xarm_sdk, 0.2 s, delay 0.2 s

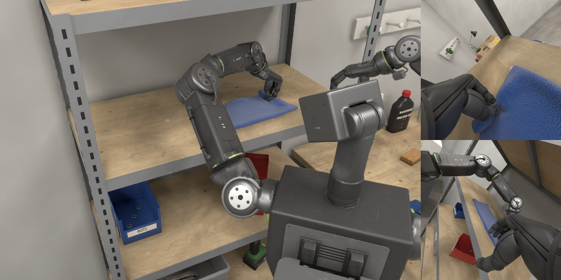R 450 25 1503, 1 21 -98, 4 98 21, 53, tips 12 6 104, 17 72 105, 3 72 105, -10 72 102, -23 74 92. L 593 258 1388, 0 0 -100, -74 67 0, 3, tips 12 -27 105, 15 -44 106, 4 -43 106, -11 -39 103, -23 -40 92. Camera -602 44 2010, 78 29 -55, 34 -94 -1
right.set_servo_cartesian([450.0, 24.5, 1503.3, 167.7, 0.3, 177.8])
right.set_gripper_position(558)
right.move_thumb(12.4, 6.4, 104.2)
right.move_index(17.5, 71.8, 105.1)
right.move_middle(3.1, 71.9, 105.0)
right.move_ring(-10.2, 72.1, 102.0)
right.move_little(-22.9, 74.4, 91.8)
left.set_servo_cartesian([592.6, 258.5, 1388.3, 180.0, 0.3, -131.9])
left.set_gripper_position(36)
left.move_thumb(11.9, -27.2, 105.0)
left.move_index(15.2, -43.5, 105.7)
left.move_middle(4.2, -42.9, 105.8)
left.move_ring(-10.8, -38.9, 102.7)
left.move_little(-23.3, -39.6, 92.0)

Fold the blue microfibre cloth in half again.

right.set_servo_cartesian([450.6, 24.5, 1502.7, 167.8, 0.2, 177.8])
right.move_thumb(12.5, 6.3, 104.2)
right.move_index(17.5, 71.9, 105.1)
right.move_middle(3.1, 72.5, 105.0)
right.move_ring(-10.2, 72.2, 102.0)
right.move_little(-22.6, 74.2, 91.8)
left.set_servo_cartesian([587.3, 263.4, 1385.4, 179.9, 0.2, -131.9])
left.set_gripper_position(0)
left.move_thumb(14.9, -51.4, 95.9)
left.move_index(16.0, -29.5, 100.3)
left.move_middle(4.2, -33.8, 101.8)
left.move_ring(-10.7, -38.2, 102.4)
left.move_little(-23.1, -40.4, 92.0)
